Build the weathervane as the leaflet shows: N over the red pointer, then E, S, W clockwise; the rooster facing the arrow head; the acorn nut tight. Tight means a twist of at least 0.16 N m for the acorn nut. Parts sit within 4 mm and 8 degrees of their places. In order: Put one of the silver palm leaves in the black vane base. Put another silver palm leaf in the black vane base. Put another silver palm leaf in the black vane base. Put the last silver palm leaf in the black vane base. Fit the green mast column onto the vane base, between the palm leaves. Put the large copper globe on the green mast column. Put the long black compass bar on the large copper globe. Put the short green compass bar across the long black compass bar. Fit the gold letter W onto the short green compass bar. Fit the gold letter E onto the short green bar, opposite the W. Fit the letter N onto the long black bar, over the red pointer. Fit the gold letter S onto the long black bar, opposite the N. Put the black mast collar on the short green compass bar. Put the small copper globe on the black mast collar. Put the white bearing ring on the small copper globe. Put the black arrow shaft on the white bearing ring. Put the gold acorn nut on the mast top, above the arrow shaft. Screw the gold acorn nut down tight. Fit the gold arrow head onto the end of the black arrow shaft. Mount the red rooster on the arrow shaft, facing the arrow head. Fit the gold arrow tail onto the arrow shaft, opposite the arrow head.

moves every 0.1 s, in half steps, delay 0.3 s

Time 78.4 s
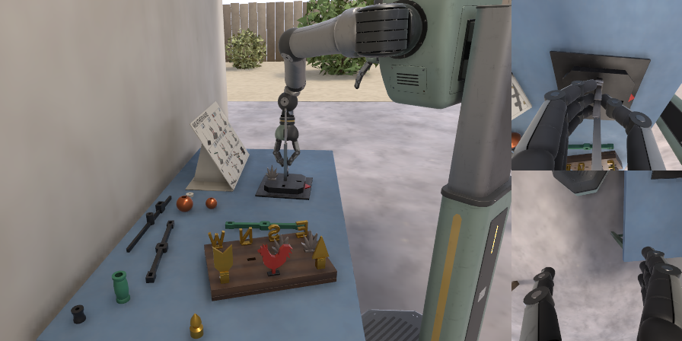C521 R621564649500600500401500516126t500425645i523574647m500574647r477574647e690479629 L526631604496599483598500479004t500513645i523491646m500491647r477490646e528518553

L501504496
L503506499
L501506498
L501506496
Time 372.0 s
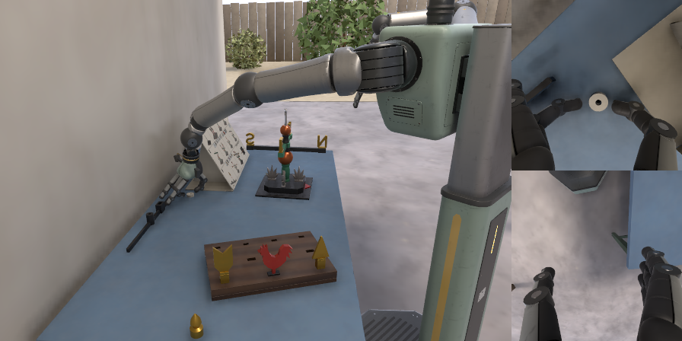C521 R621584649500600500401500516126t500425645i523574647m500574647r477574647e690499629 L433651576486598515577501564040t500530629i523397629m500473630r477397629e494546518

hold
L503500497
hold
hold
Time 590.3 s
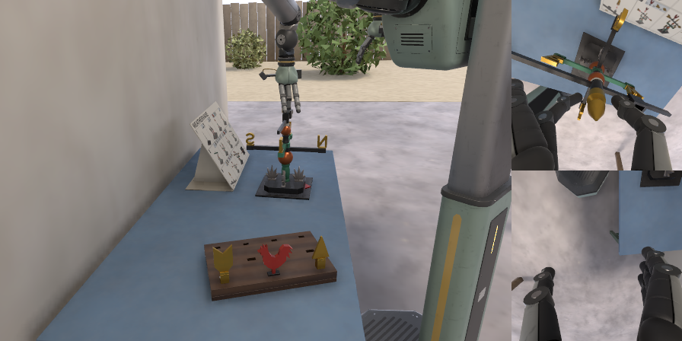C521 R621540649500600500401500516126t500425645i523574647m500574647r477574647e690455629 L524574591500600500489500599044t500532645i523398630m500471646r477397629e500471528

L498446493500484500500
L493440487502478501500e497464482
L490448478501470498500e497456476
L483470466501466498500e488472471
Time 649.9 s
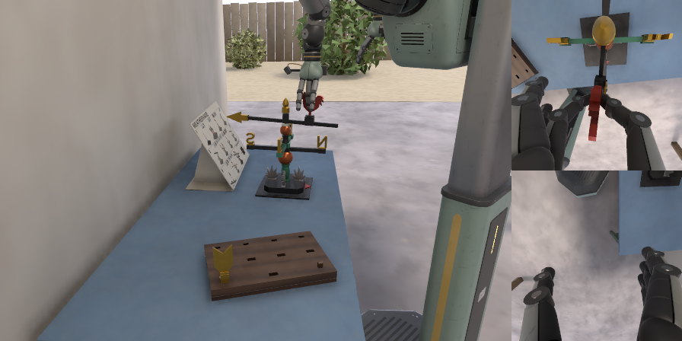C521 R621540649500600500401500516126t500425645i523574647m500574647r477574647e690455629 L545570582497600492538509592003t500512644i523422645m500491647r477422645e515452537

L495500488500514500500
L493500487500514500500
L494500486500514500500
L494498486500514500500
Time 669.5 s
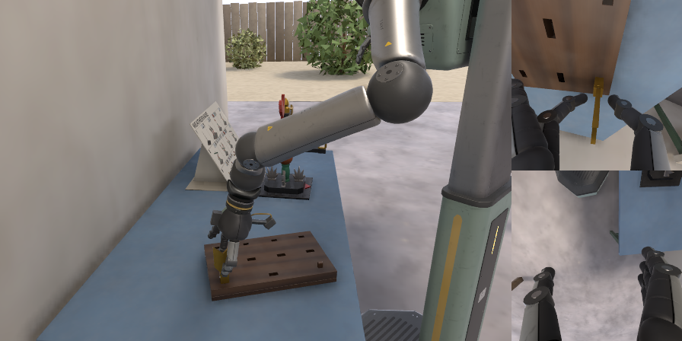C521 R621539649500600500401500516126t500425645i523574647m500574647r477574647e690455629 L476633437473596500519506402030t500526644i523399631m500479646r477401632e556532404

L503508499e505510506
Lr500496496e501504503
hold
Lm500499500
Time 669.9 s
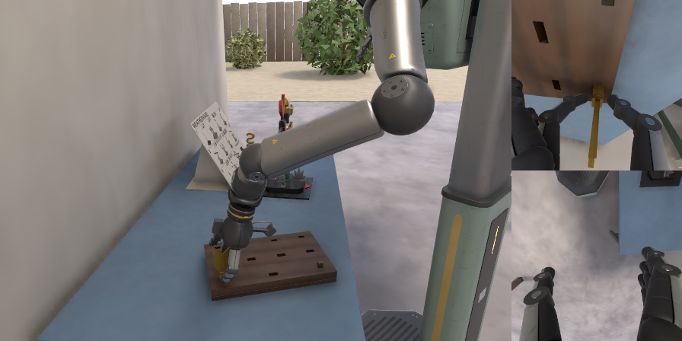C521 R621540649500600500401500516126t500425645i523574647m500574647r477574647e690455629 L476637437473596500519506402029t500525645i523397629m500479646r477400632e558536407

hold
Lt500498500m500502500
Lt500494500m500505500
hold
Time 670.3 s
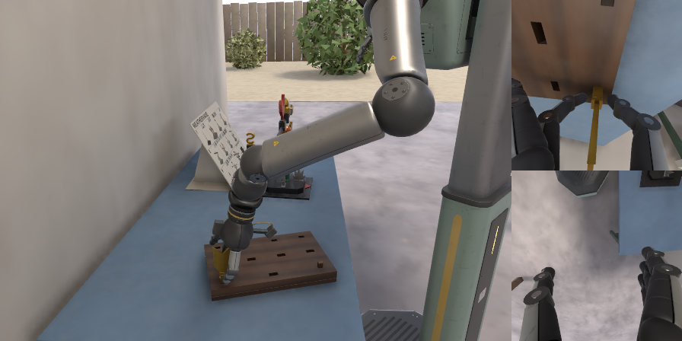C521 R621539649500600500401500516126t500425645i523574647m500574647r477574647e690455629 L477638437473596500519506402029t500525645i523397629m500478647r477397629e558536407

Lt500494500m500505500
Lt500494500m500505500
Lt500494500m500505500
Lt500494500m500505500
Lt500499500m500501500
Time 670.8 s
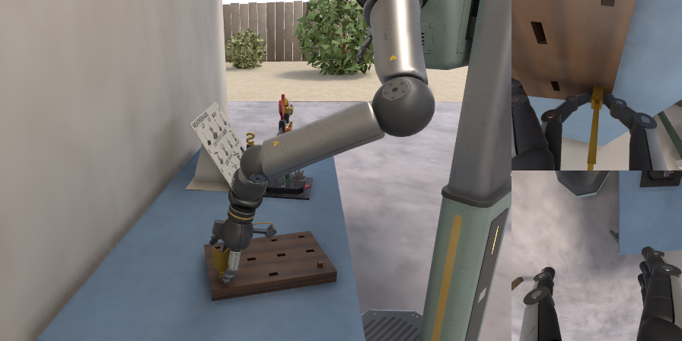C521 R621539649500600500401500516126t500425645i523574647m500574647r477574647e689455629 L477638437473596500519506402017t500518645i523397629m500483647r477397629e558536407

Lt500493497i500502501m500511496r500502502
Lt500486493i500505504m500522489r500505504
Lt500481490i500506505m500529484r500506505
Lt500482491i500506505m500527485r500506505
Lt500482491i500506505m500528485r500506505
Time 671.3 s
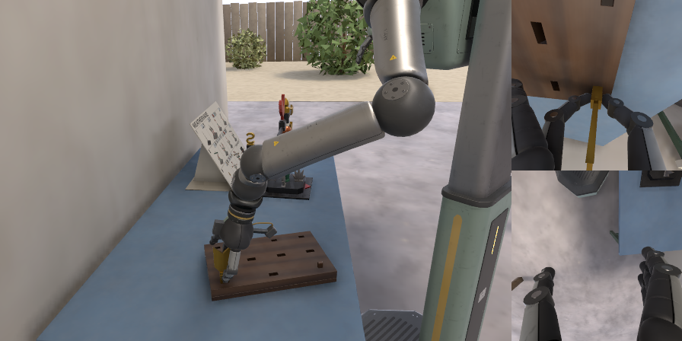C521 R621539649500600500401500516126t500425645i523574647m500574647r477574647e689455629 L477638437473596500519506402011t500515645i523400631m500486647r477399630e558536407

Li500506505m500528486r500506505
Li500507505r500507505
Li500507504r500507504
L502496501t500482492i500504502r500507504
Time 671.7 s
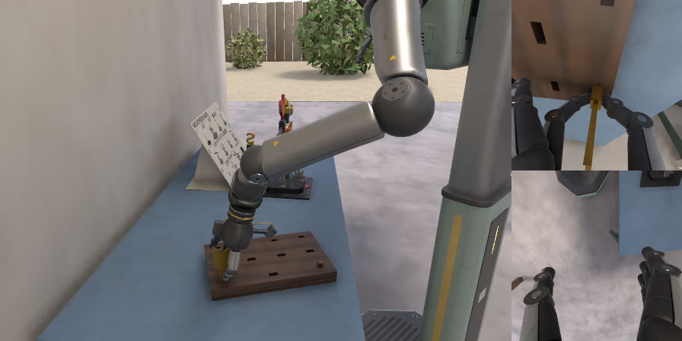C521 R621539649500600500401500516126t500425645i523574647m500574647r477574647e689455629 L477638437473596500519506402010t500514644i523406636m500487646r477406636e558536407

L502494501i500504503r500507504
L500492500i500506503r500507504
L500490500i500505503r500506503e494490494
L501488498i500501500e490484491
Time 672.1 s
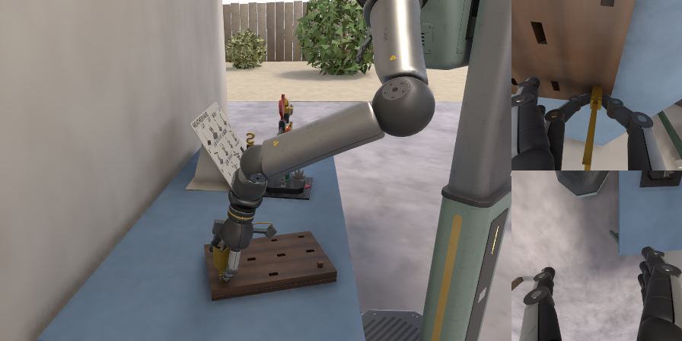C521 R621539649500600500401500516126t500425645i523574647m500574647r477574647e689455629 L477637437473596500519506402010t500514645i523412641m500487646r477414641e559536407

L503486499i500502501r500503501e491482489
L503482499e491482489
L502482501e489482488
L502480501e489480488
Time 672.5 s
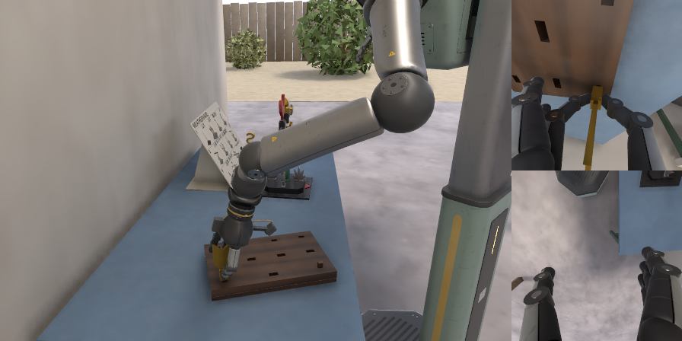C521 R621539649500600500401500516126t500425645i523574647m500574647r477574647e689455629 L476635437473596500519506402010t500514645i523417643m500487646r477421644e557533405

L500480500e490480491
L501482498e494484494
L503482499e496488492
L503472499e490476486
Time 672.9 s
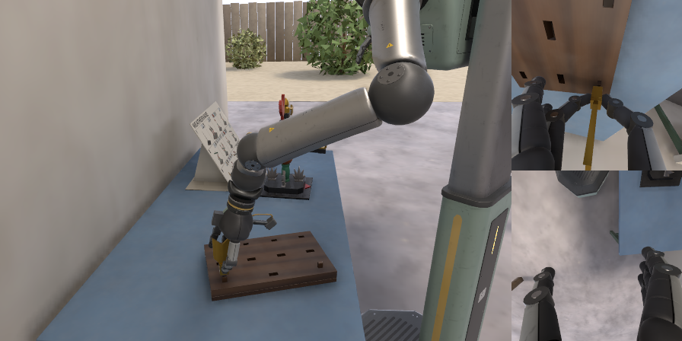C521 R621539649500600500401500516126t500425645i523574647m500574647r477574647e690455629 L476631438473596500519506402010t500514645i523419644m500487646r477422645e555528403

L504462501501498498500e480462483
L508456515502494492500e471470491
L511456531504490487500e466486502
L513464538503486482500e459498510
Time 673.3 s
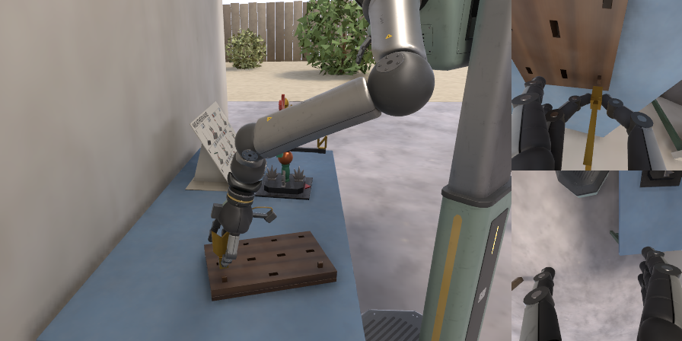C521 R621539649500600500401500516126t500425645i523574647m500574647r477574647e690455629 L477625438474596500520506402010t500514645i523419644m500487646r477422645e553523400

L517470541505484478500
L518470543507484479500
L519470541508484480500e448484511
L517472539508484480500e445472508
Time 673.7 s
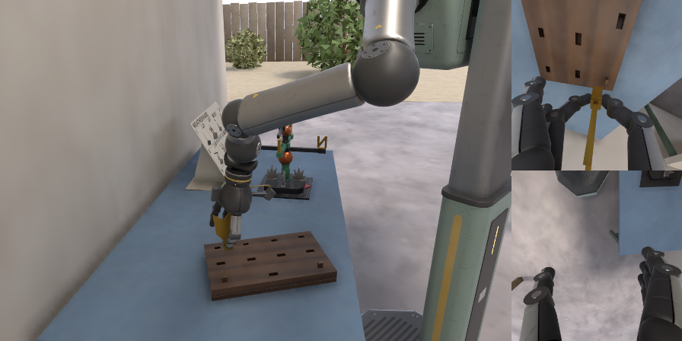C521 R621539649500600500401500516126t500425645i523574647m500574647r477574647e689455629 L480618446486599501530506405010t500514645i523419644m500487646r477422645e545521401

L516472536508484480500e443466509
L516474536508484480500e447464509
L517476539510484480500e453466510
L516474543512484481500e459468510
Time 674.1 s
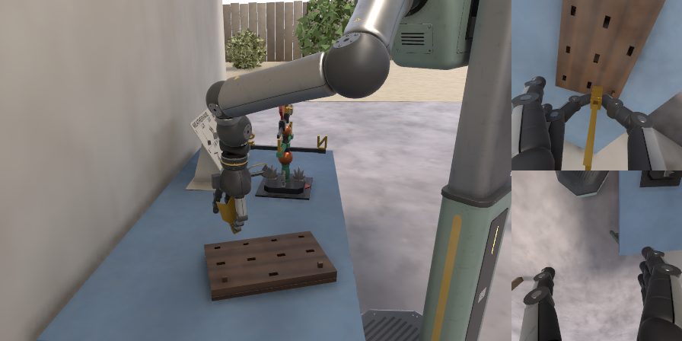C521 R621539649500600500401500516126t500425645i523574647m500574647r477574647e690455629 L483611455500600507542506410010t500514645i523419644m500487646r477422645e534516403

L519474541512484481500e464470510
L519474539512484481500e470472509
L517476539512484481500e474474509
L517480539514484483500e476476509
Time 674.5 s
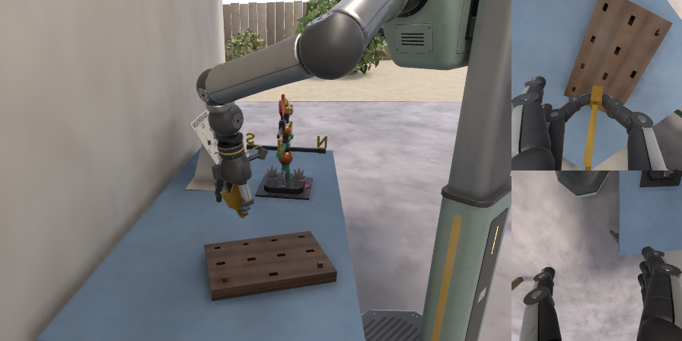C521 R621539649500600500401500516126t500425645i523574647m500574647r477574647e690455629 L487606464513598515554506416010t500514645i523419644m500487646r477422645e525509405

L517482539514486483500e481480507
L517480539514484483500e484480505
L516480536514484483500e486482504
L515482538515484484500e491484503
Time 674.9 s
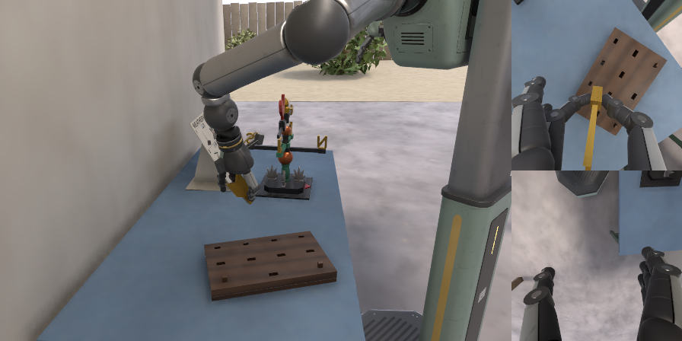C521 R621539649500600500401500516126t500425645i523574647m500574647r477574647e690455629 L491602473524593526564505424010t500514645i523419644m500487646r477422645e520504406

L519484541517484486500e493486502
L519486539515484486500e496488501
L519486539517484486500e496490501
L517486539517484486500e501490498
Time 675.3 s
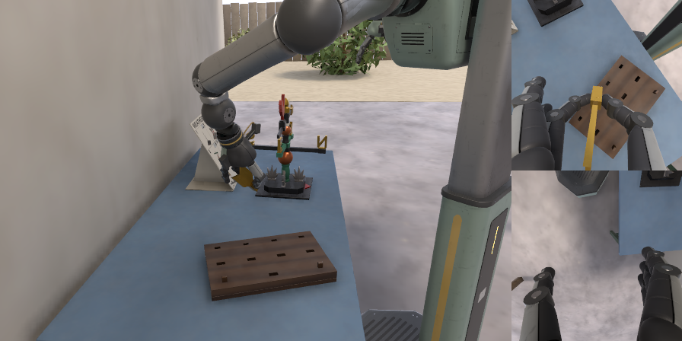C521 R620539649500600500401500516126t500425645i523574647m500574647r477574647e690455629 L494598482531587539574504433010t500514645i523419644m500487646r477422645e518500407

L517484539517482486500e501492498
L517486539519482487500e503494497
L519486539519484487500e503494497
L519488539518484489500e503496497
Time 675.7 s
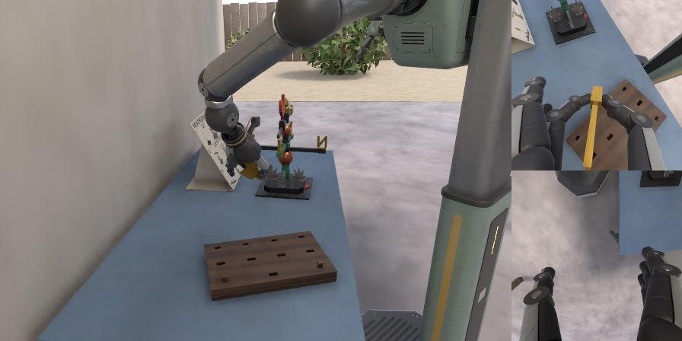C521 R621539649500600500401500516126t500425645i523574647m500574647r477574647e690455629 L498595491534578553582503443010t500514645i523419644m500487646r477422645e518498407

L519486539520482489500e506496495
L518486537520482489500e506498495
L520488536519484491500e503498497
L520488538519484493500e487482507
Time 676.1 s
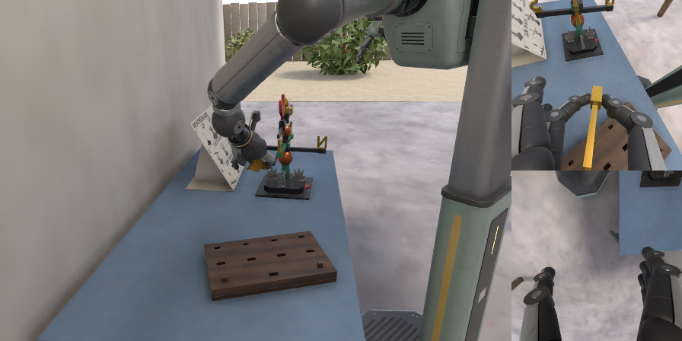C521 R621539649500600500401500516126t500425645i523574647m500574647r477574647e690455629 L501592501533566568589503454010t500514645i523419644m500487646r477422645e519497406

L522488538519482491500e467466519
L521488540519482491500e453464531
L519490539521482494500e447476542
L520490544523484494500
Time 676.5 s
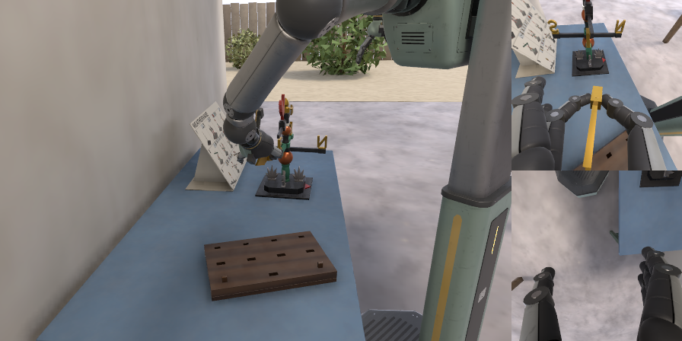C521 R621539649500600500401500516126t500425645i523574647m500574647r477574647e690455629 L505590510527553580594502466010t500514645i523419644m500487646r477422645e516493408

L521492548523484494500
L521494553523486494500
L521494555520488496500e450538574
L518496550518490497500e468542557
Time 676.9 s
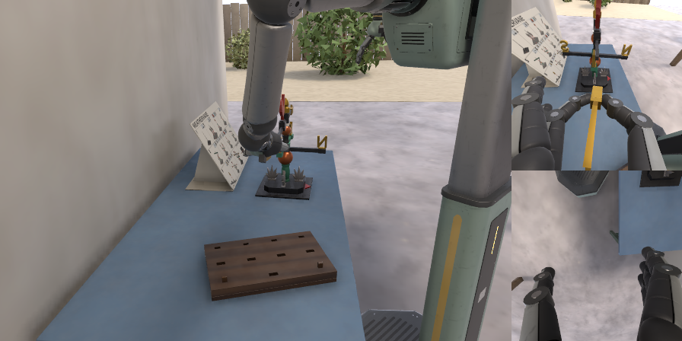C521 R621539649500600500401500516126t500425645i523574647m500574647r477574647e690455629 L509588520520539590598501478010t500514644i523419644m500487646r477422645e503490419

L513498540515494498500e481540542
L509500526511496499500e489530528
L505500516
L504498508502498501500
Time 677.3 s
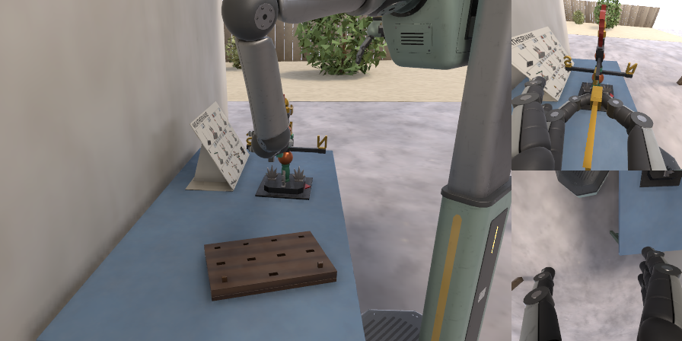C521 R621539649500600500401500516126t500425645i523574647m500574647r477574647e690455629 L512587531515526595599501485009t500514644i523419644m500487646r477422645e495498432

hold
hold
hold
L500498500
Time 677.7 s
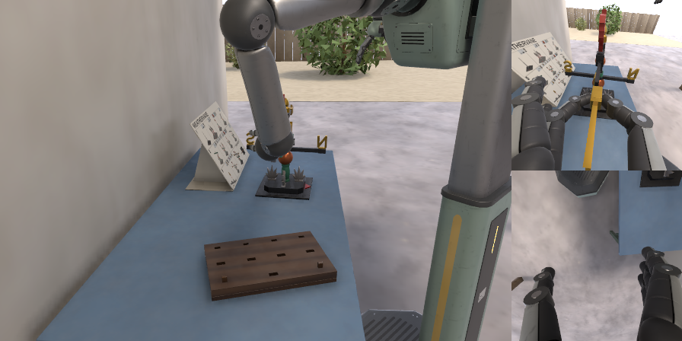C521 R621539649500600500401500516126t500425645i523574647m500574647r477574647e690455629 L513587533513524596599501486009t500514644i523419644m500487646r477422645e494501434

L499498502497500501500
L501498504496500501500e502496492
L502498507496500501500e505498491
L501498504e504500493
L501498503496500501500e504498495
L501500504e502498494
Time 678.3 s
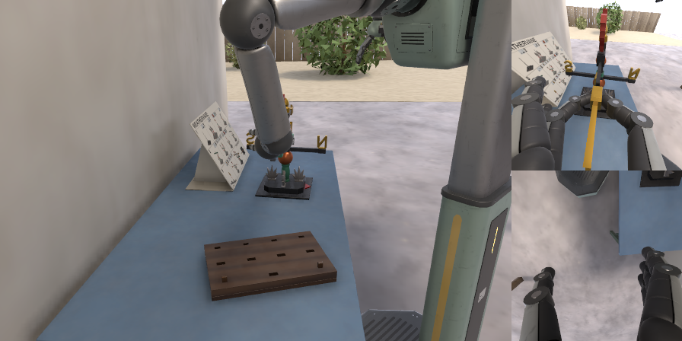C521 R621540649500600500401500516126t500425645i523574647m500574647r477574647e690455629 L513587534513526596599501486009t500514644i523419644m500487646r477422645e495500433

L501498504497498501500
hold
hold
hold
